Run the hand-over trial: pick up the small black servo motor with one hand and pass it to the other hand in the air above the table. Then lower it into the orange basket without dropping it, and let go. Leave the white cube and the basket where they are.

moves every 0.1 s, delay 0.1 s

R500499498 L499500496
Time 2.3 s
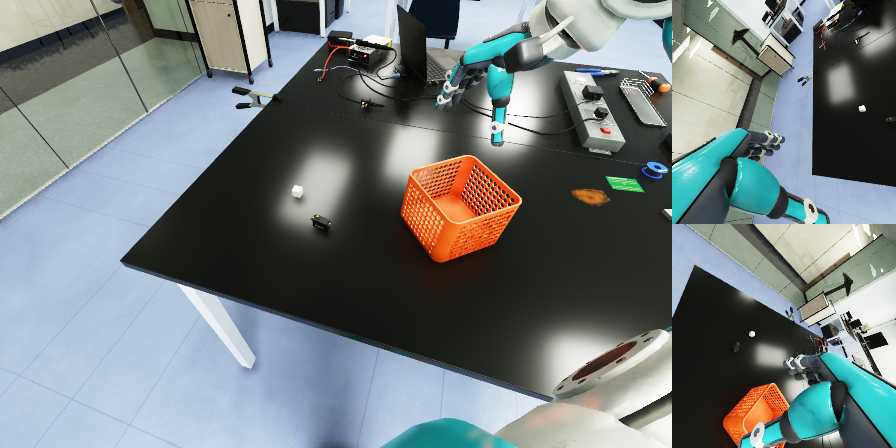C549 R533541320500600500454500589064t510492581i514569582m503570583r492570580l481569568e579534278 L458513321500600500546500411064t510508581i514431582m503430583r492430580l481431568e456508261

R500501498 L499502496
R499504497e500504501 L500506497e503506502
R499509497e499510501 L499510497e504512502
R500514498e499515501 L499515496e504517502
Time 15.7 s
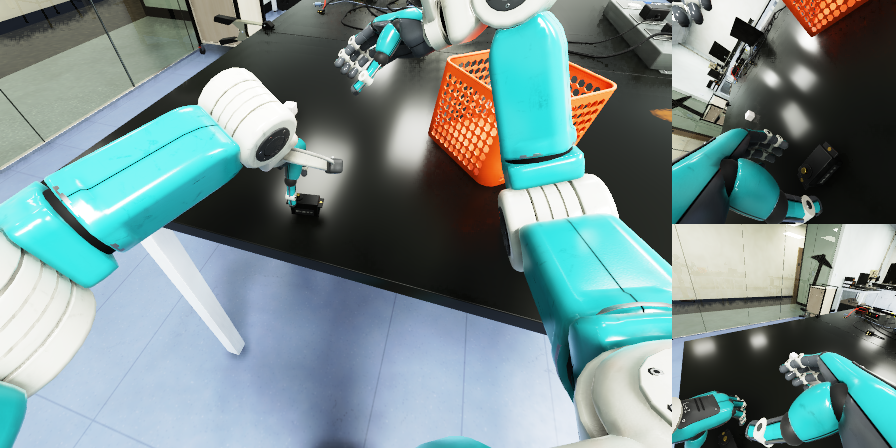C549 R504537336430568481474500597050t510501583i514561583m503561583r492561580l481561571e551554295 L487571327500600500488500401048t510498582i514440583m503440583r492440580l481445572e452539265

L499515498t500495500i500505500m500505500r500505500l500506500
L500508498500501500500t500495500i500505500m500505500r500505500l500506500
L500502498t500495500i500505500m500505500r500505500l500506500
Lt500495500i500505500m500505500r500505500l501506500
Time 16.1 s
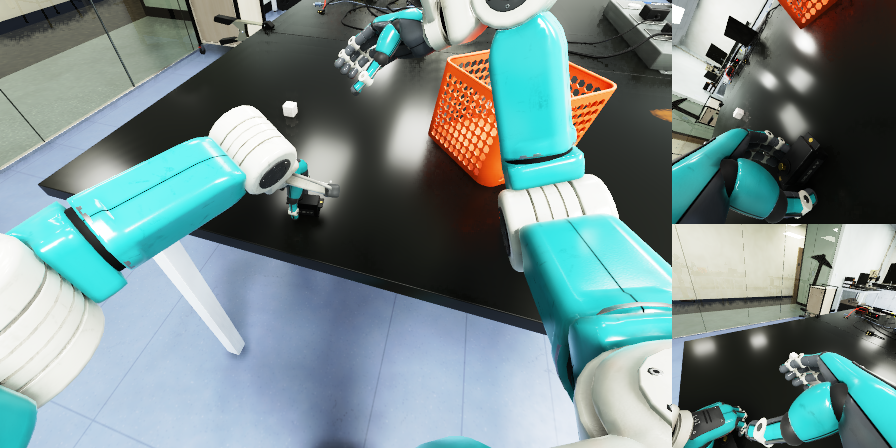C549 R504537336430568481474500597050t510501583i514561583m503561583r492561580l481561571e551554295 L487578327500600500486500401037t510493582i514446583m503445583r492445580l481452572e452542264

Lt500496500i500505500m500505500r500505500l501505500
Lt500496500i500505500m500505500r500505500l500505500
Lt500496500i500505500m500505500r500505500l500505500
Lt500495500i500505500m500505500r500505500l500505500
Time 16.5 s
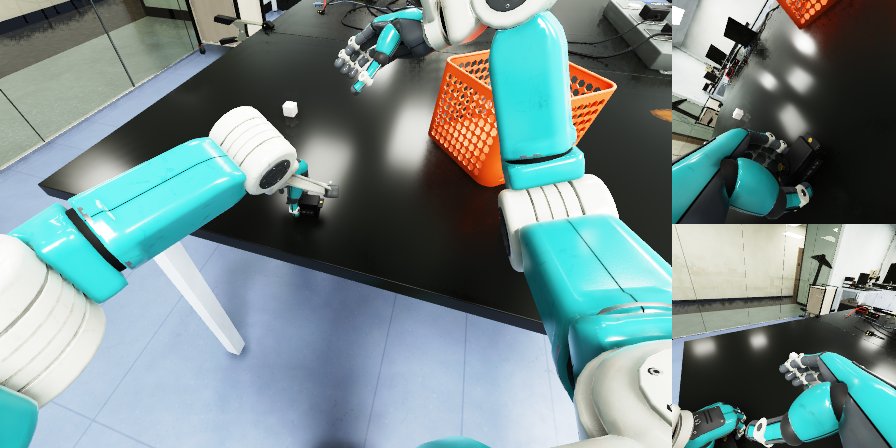C549 R504537336430568481474500597050t510501583i514561583m503561583r492561580l481561571e551554295 L487578327500600500486500401026t510487582i514452583m503451583r492451580l482458572e452542264

Lt500495500i500505500m500505500r500505500l500505500
Lt500495500i500505500m500505500r500505500l500505500
Lt499500500i500501500r500505500
Lt500492498i500504499m500502499r500505500l500496500
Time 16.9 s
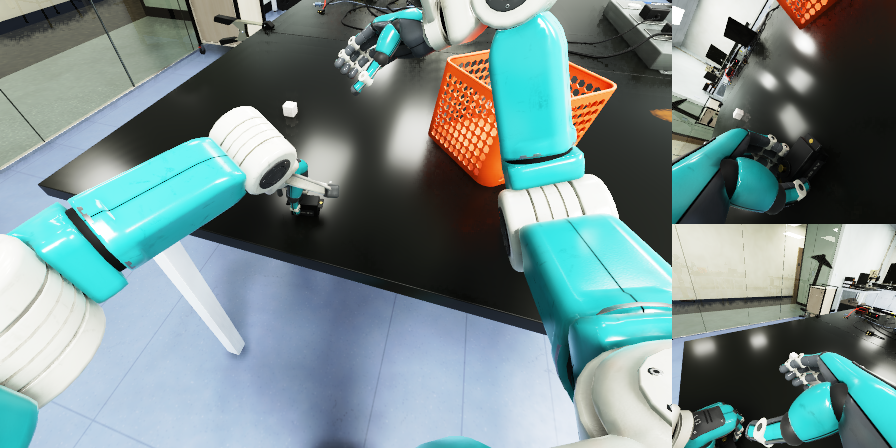C549 R504537336430568481474500597050t510501583i514561583m503561583r492561580l481561571e551554295 L487578327500600500486500401018t510484582i514456583m503456583r492457580l481465572e452542264

Lt501485495i500507497m500502498
Lt502479493i500509497m500503498r500502500
Lt502481493m500504498r500503499
R499500497 L499494497t501482494i499511497m500506498r500504498l500501500
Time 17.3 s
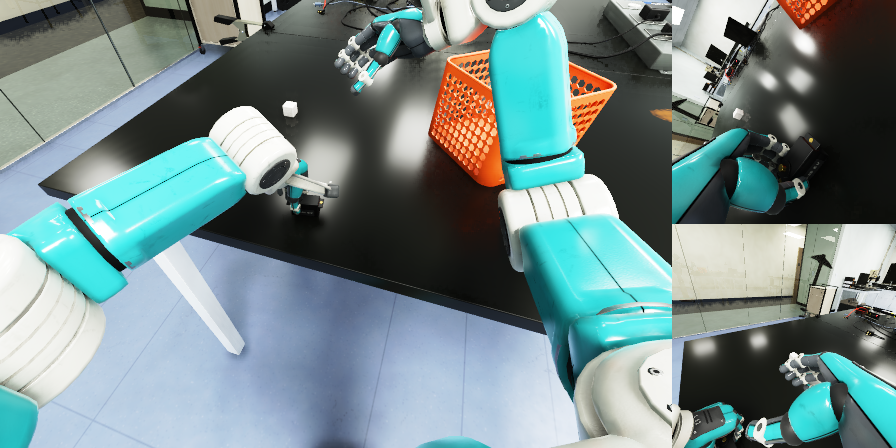C549 R504537336430568481474500597050t510501583i514561583m503561583r492561580l481561571e551554295 L487578327500600500486500401016t510482582i514457583m503457583r492461581l481461572e452542264

R497501497499500501500 L499485497
R496501497 L499475498500499498500i499512496r501502499
R495502497500500501500 L498469498500498495500e497481500
R495502496500500501500 L496470498501496492500r501500500e494479500
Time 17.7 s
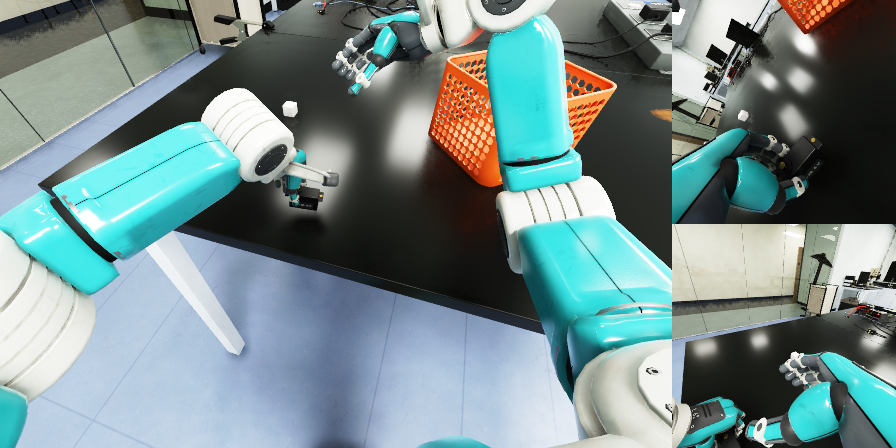C549 R503538336429568481474501597050t510501583i514561583m503561583r492561580l481561571e550555295 L486572327501600500486500401016t510482582i514457583m502457582r491463580l481462572e452539265

R495502496499500501500 L494478498501494488500e492488499
R494502497499500502500 L494485499501493485500e490497496
R493503497 L494489500501492484500e490500495
R493503496500500501500 L493490500501492485500
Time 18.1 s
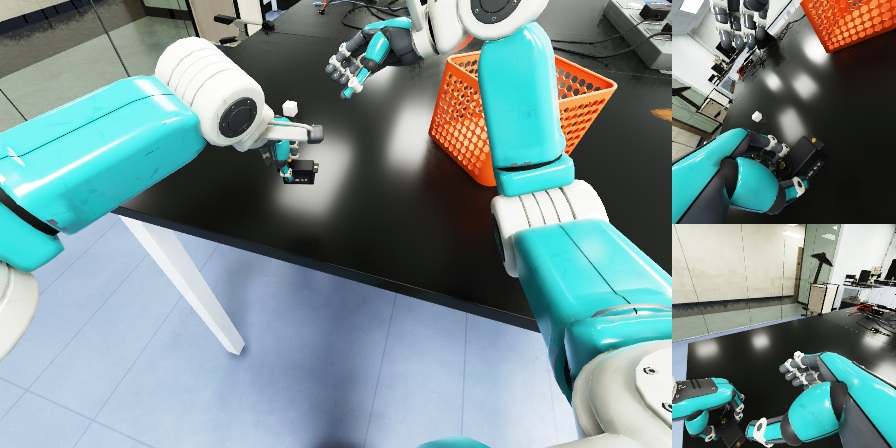C549 R501539335428566480474501597050t510501583i514561583m503561583r492561580l481561571e549556295 L485563327517598502494503400016t510482582i514457583m502457582r492462580l481462572e447533263

R494503496499499501500 L493491499501492485500
R494503496499499502500 L494491499501492484500
R494503496499500502500 L494491499501492484500
R494503497 L494491499501492484500
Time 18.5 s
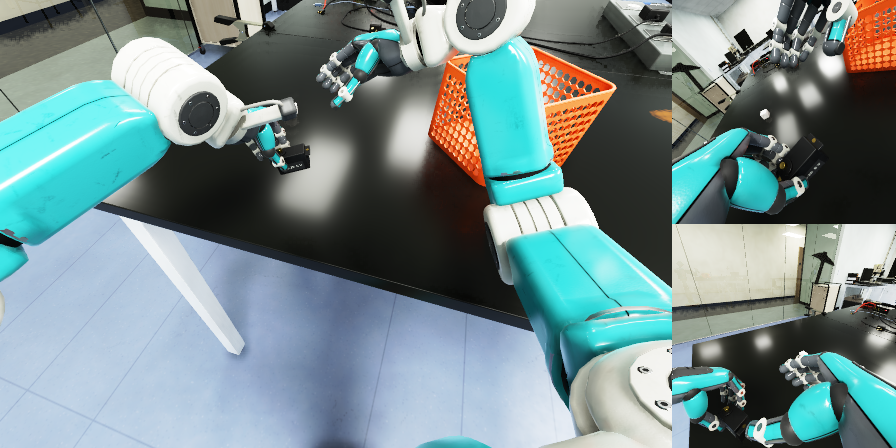C549 R498541335426564478473502596050t510501583i514561583m503561583r492561580l481561571e548558294 L483559328539592507507504400016t510482582i514457583m502457582r492462580l481462572e443535261

R494503497500500501500 L494492499501492485500
R495502497500500502500 L495493499501493486500
R496502497 L496493499501494488500
R496502497499500501500 L496494499500495490500
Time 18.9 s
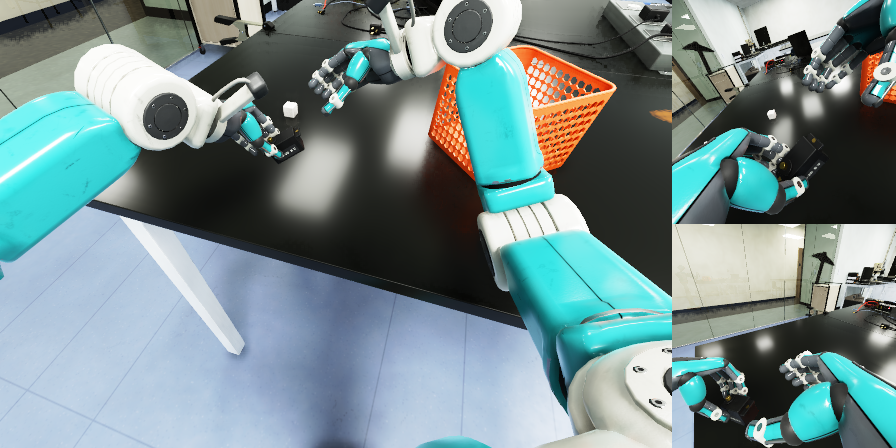C549 R496542334425562478473502596050t510501583i514561583m503561583r492561580l481561571e548560294 L481556329557581513519503402016t510482582i514457583m502457582r492462580l481462572e439538259

R496502497 L497495499500496492500
R496501497 L498497498500497495500
L499498498r499500500
L499499498500499499500
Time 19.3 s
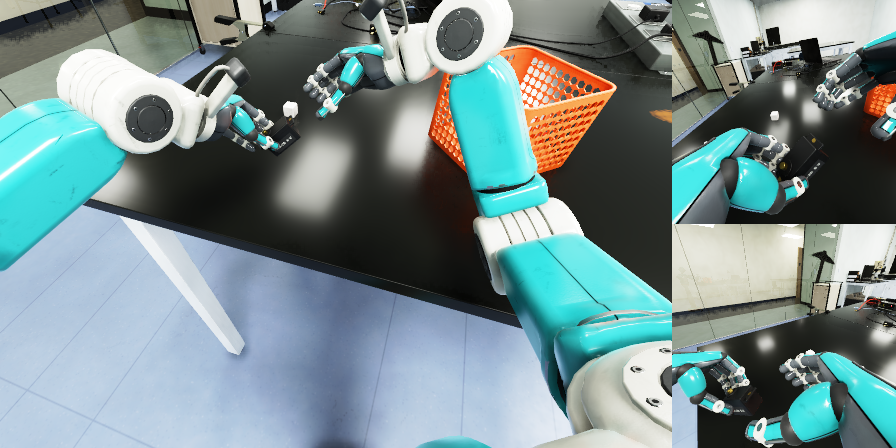C549 R494543334424561478473502596050t510501583i514561583m503561583r492561580l481561571e547560293 L480554330565574517525500403016t510482582i514457583m502457582r492462580l481462572e438539258

L500499497
L500499497
hold
hold
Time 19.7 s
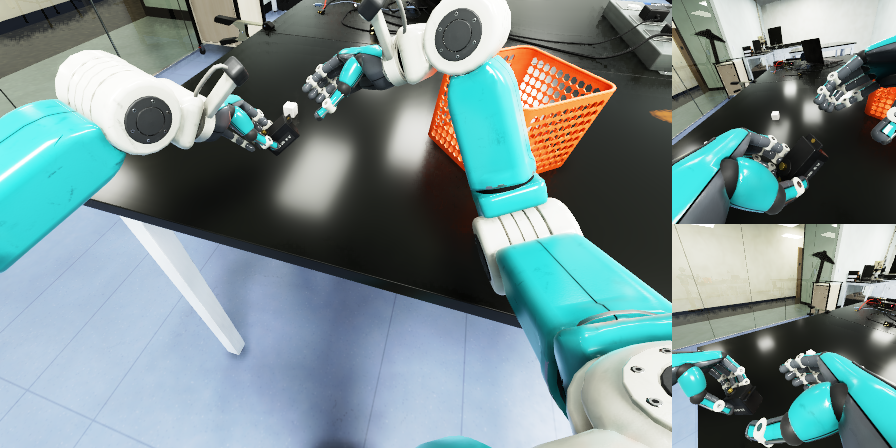C549 R494543334424561478473502596050t510501583i514561583m503561583r492561580l481561571e547560293 L480553330566573518526500404016t510482582i514457583m502457583r491462580l481462572e438539258

R494504496t500502500i500495500m500495500r500495500l500495501
R488509495l500495501
R485511494i500495500m500495500l500495500
R486511494t500502500i500495500m500495500r500495500l500498499
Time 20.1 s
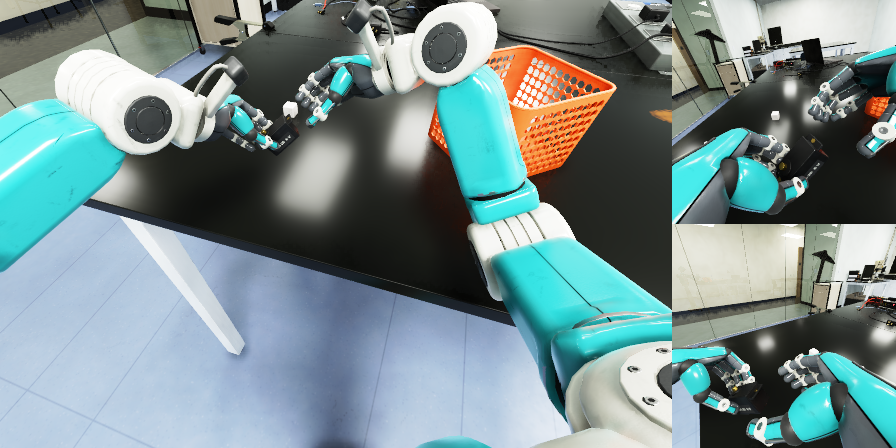C549 R491546333424561478473502596044t510503583i514556583m503557583r492557580l482555573e546562293 L480553330566573518526500403016t510482582i514457583m502457583r491462580l481462572e438539258

R488510495i500495500m500495500r500495500l500500499
R490508496t500497500i500495500m500495500r500495500l500501499
R494504497i500495500m500495500r500495500l499502498
Ri500495500m500495500r500495500
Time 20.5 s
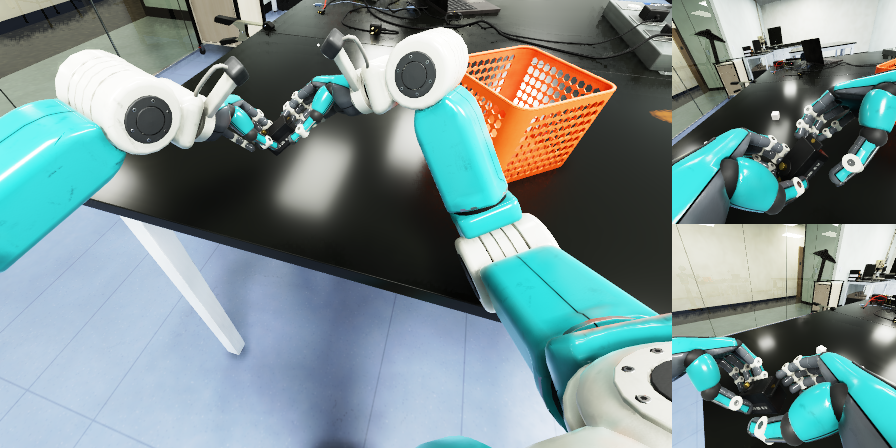C549 R486550331424561478473502596039t510502583i514551583m503551583r492552580l483552574e544565292 L480553330566573518526500403016t510482582i514457583m502457583r491462580l481462572e438539258

Rt500497500i500495500m500495500r500495500l499503499
Ri500495500m500495500r500495500l500506499
Rt500498500i500495500m500494500r500495500
Rt500498500i500495500m500494500r500495500
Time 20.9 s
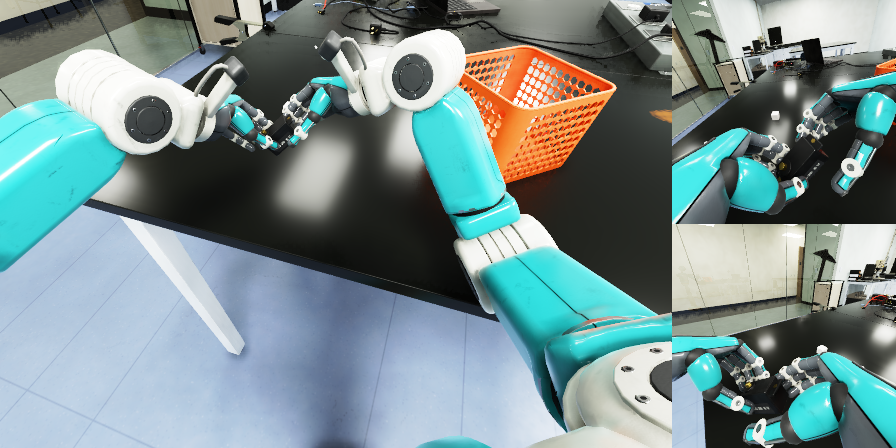C549 R486550331424561478473502596037t510499583i514545583m503545583r492546580l482558572e543565291 L480553330566573518526500403016t510482582i514457583m502457583r491462580l481462572e438539258

Ri500494500m500494500r500495500
Ri500498500m500499500r500493500l500499500
Rt500506501i500497499m500498499
Rt501513501i500494497m500497498l500498500
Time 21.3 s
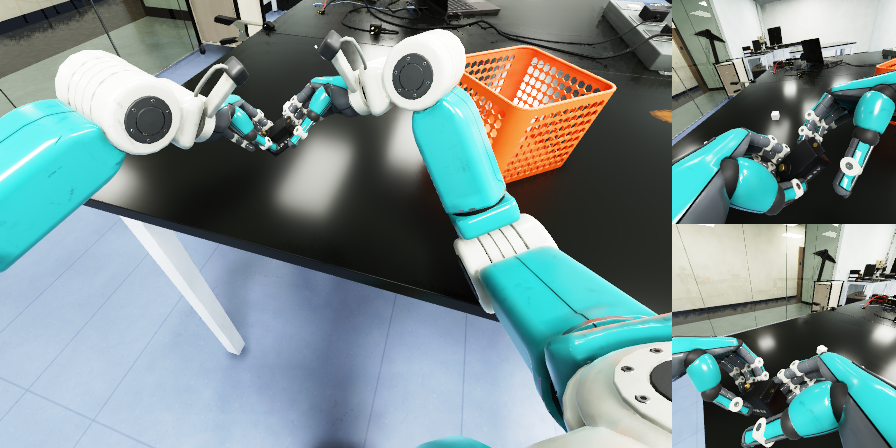C549 R486550331424561478473502596035t510497583i514541583m503542584r492539581l482558572e543565291 L480553330566573518526500403016t508482582i514458583m502457583r491461580l481462572e438539258

Rt501519500i499491496m500495497l500498500
Rt501515500
Rt500510499i500493498m500496499r500499500l500498500 Lt505481493
Rt501515496i500488498m501490499r500493500
